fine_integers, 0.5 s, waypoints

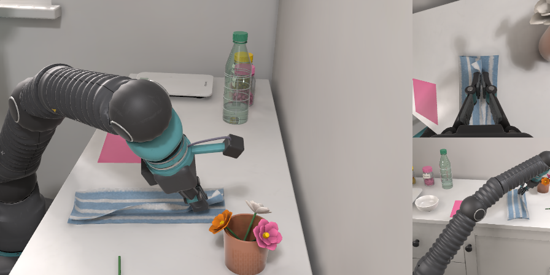R 565 -391 29, 31 44 -84, 14 -90 -42, 2. Camera 595 -1049 460, -3 90 -43, 100 5 3
56529,-39105,2945,-26495,-944,-4650,232

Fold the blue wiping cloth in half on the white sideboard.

56673,-39428,2547,-26496,-608,-4734,2247
